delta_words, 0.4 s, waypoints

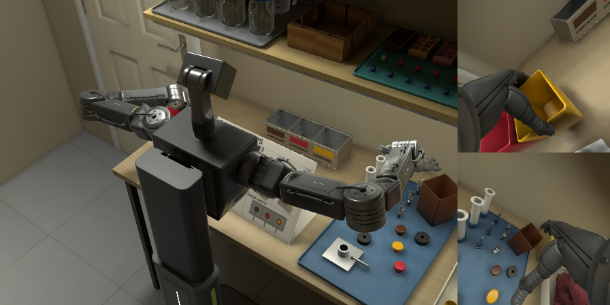R 498 1138 1128, 0 100 0, 80 0 60, 81, tips 12 -31 88, 17 110 90, 3 110 91, -11 111 87, -26 105 70. L -201 1264 1630, 0 100 0, -61 -1 -79, 81, tips 14 13 102, 18 -93 101, 3 -90 105, -11 -90 102, -24 -89 85. Base. Camera 1391, -4 66 75, 100 6 0

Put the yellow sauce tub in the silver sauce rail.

R away 1 tipaway 0t500500501m500499501r500500500l501500501 L right 9 up 55 away 9 tipaway 0 close 5t497484503i500508503m500509501r501507502l500503502
